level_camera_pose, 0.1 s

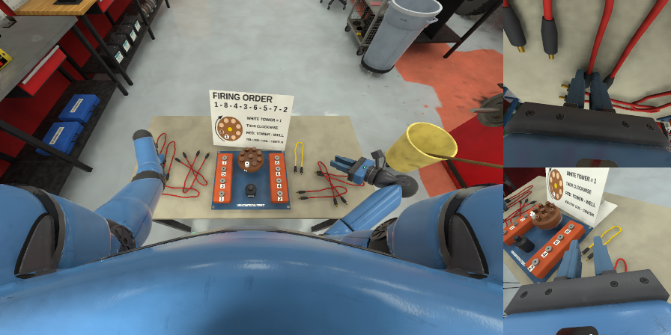R 350 609 339, -61 44 66, 73 0 68, 23. L -485 815 370, 2 91 -41, 100 0 3, 14. Base. Head 0 63. Camera 832, 0 89 45, 100 0 0
R588652335439544566573500568023 L379704342502591459600500503014 B500500500 E500500

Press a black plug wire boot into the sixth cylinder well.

L379704342502591459600500503000
